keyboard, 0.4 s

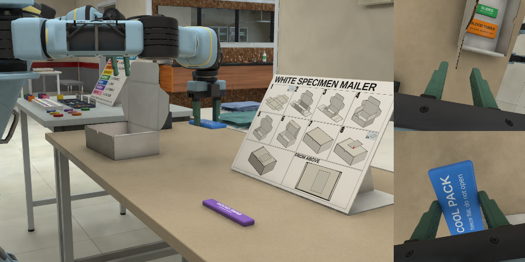R 29 207 1348, 0 100 0, 82 0 57, 57. L -277 77 1683, 15 94 -31, -83 -5 -55, 35. Base. Camera 331, 0 17 98, 100 0 0

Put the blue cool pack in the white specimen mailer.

R> x4 L> d24 w16 B -29 0 0.1
